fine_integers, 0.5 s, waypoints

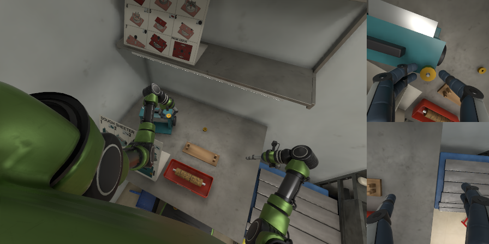R 518 -239 1029, 17 0 -98, 17 -98 3, 126, tips 0 -75 146, 12 74 147, -12 74 147. L 570 368 1021, -1 0 -100, 53 -85 0, 42, tips 0 31 146, 12 -28 146, -12 -29 147. Base. Head 26 57. Camera 97 31 1834, 49 24 -84, 44 -90 0
51787,-23927,102938,31029,2715,2730,12610,0,-7485,14559,1151,7365,14673,-1152,7364,14674,57038,36799,102094,-30187,-8603,100,4226,0,3051,14580,1151,-2843,14626,-1152,-2928,14692,0,0,0,4505,9990

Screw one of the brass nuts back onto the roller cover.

51789,-23936,102937,31032,2715,2736,12610,0,-7483,14560,1151,7361,14675,-1152,7361,14675,57035,36683,102091,-25598,-18169,-37,4177,0,3042,14585,1152,-2935,14622,-1151,-2939,14686,10,-1,1,4477,9987
